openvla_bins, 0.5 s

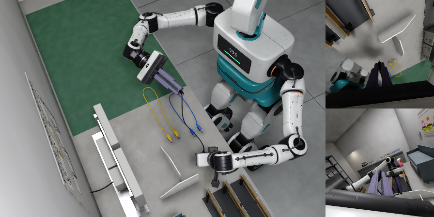R 58 -70 1334, 70 62 -35, -56 78 27, 11. L 172 194 1482, -14 3 99, -99 5 -14, 10. Base. Camera 1522, -8 -53 -85

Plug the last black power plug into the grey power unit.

74 137 206 144 168 160 0 65 122 107 92 126 156 0 128 128 128
